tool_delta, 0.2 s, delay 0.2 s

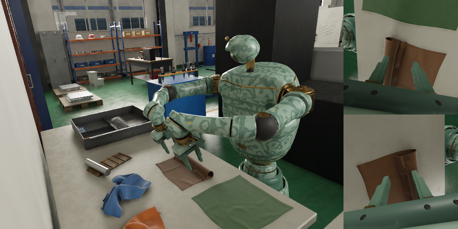R -32 488 952, 30 93 19, 80 -36 49, 45. L 61 488 804, 30 94 18, -82 35 -46, 47. Base. Camera 570, -2 32 95, 100 7 0

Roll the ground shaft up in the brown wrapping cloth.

R519496489508499500523 L498491495483504518553 B500500500
